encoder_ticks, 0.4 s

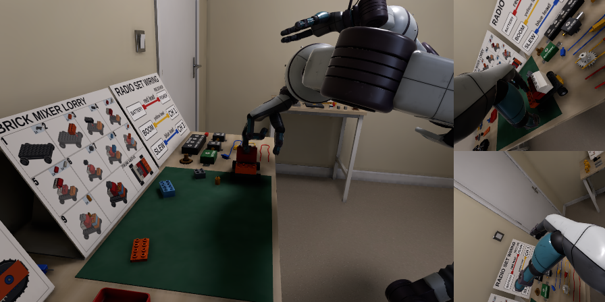R joints 112 120 -35 143 -115 75 -23, 482 -538 450, 97 7 -25, 1 -98 -22, 119, tips 21 -14 152, 30 130 154, 6 130 155. L joints 140 -12 -96 93 65 -103 83, 612 -313 100, 8 39 -92, -98 19 0, 45, tips 22 -13 153, 21 -103 155, 9 -55 92. Torso joints 267. Base. Camera 825 539 414, -11 -93 -35, -99 11 4
3319,3411,1647,3671,740,2905,1786,119,21,-14,152,30,130,154,6,130,155,3640,1909,958,3103,2791,878,2992,45,22,-13,153,21,-103,155,9,-55,92,267,0,0,2048

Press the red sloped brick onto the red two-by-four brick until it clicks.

3317,3409,1650,3672,740,2907,1787,119,21,-14,152,30,130,154,6,130,155,3653,1886,966,3074,2803,877,2984,45,22,-13,153,22,-104,155,9,-55,92,267,0,0,2048
